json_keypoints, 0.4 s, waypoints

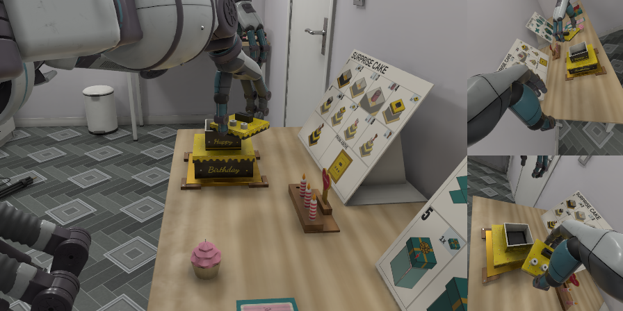R 624 -181 952, 1 -1 -100, 72 69 0, 87, tips 22 4 153, 30 112 155, 6 112 155. L 716 240 1004, 0 0 -100, -37 93 0, 68, tips 22 -14 153, 30 -102 155, 6 -102 154. Base. Camera 487 -1012 1239, 14 91 -40, 99 -15 0
{"right": {"points": [622.9, -179.5, 1071.8, 584.9, -217.8, 951.9, 662.7, -143.9, 951.7], "thumb": [22.2, 4.2, 153.1], "index": [30.0, 111.7, 154.5], "middle": [5.8, 111.9, 154.7]}, "left": {"points": [716.1, 240.3, 1123.6, 699.9, 280.7, 1003.5, 732.8, 199.2, 1003.8], "thumb": [21.6, -13.7, 153.4], "index": [30.0, -101.8, 154.6], "middle": [5.8, -102.3, 154.4]}, "base": [0.0, 0.0, 0.000]}

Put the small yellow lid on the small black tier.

{"right": {"points": [610.6, -113.6, 1073.3, 567.8, -129.3, 953.0, 656.2, -101.5, 953.6], "thumb": [21.8, 17.6, 153.3], "index": [29.9, 104.9, 155.3], "middle": [5.8, 106.1, 154.0]}, "left": {"points": [716.0, 240.7, 1123.4, 699.8, 281.3, 1003.3, 732.8, 199.3, 1003.6], "thumb": [21.4, -13.8, 153.4], "index": [30.0, -101.7, 154.6], "middle": [5.8, -102.4, 154.4]}, "base": [0.0, -0.1, 0.000]}
